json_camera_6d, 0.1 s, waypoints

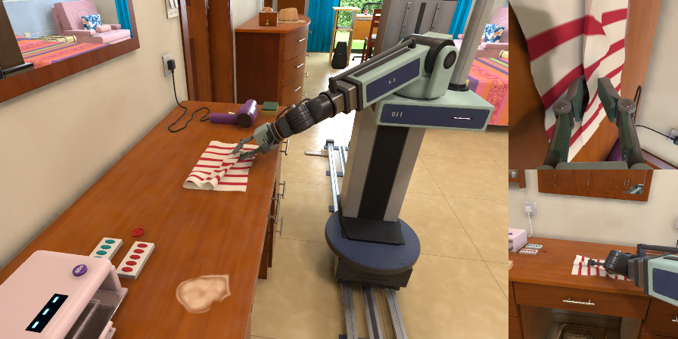R -51 -53 1019, -81 42 40, -56 -75 -35, 24. Base. Camera 505, 1 -86 -52
{"arm": {"position": [-0.051, -0.053, 1.019], "rotation": [-0.151, 0.511, -0.846, -0.561, -0.749, -0.352], "gripper": 0.024}, "base": [0.000, 0.000, 0.000]}

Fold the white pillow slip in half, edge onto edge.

{"arm": {"position": [-0.040, -0.059, 1.014], "rotation": [-0.155, 0.507, -0.848, -0.563, -0.750, -0.346], "gripper": 0.024}, "base": [0.000, 0.000, 0.000]}
